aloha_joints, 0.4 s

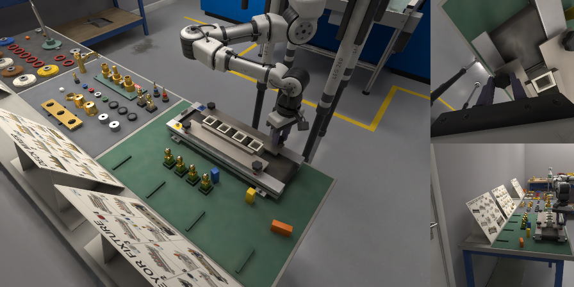R joints 46 86 -96 141 83 -89 25, 516 128 102, 0 0 -100, 94 -34 0, 32. Torso joints 684. Base. Camera 1120 323 715, -54 -42 -73, -61 79 0
[0.800, 1.503, -1.670, 2.461, 1.453, -1.562, 0.436, 0.29, 0.684, 0.000, 0.000, 0.000]

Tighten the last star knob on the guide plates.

[0.807, 1.447, -1.662, 2.457, 1.424, -1.609, 1.303, 0.00, 0.686, 0.000, 0.000, 0.000]
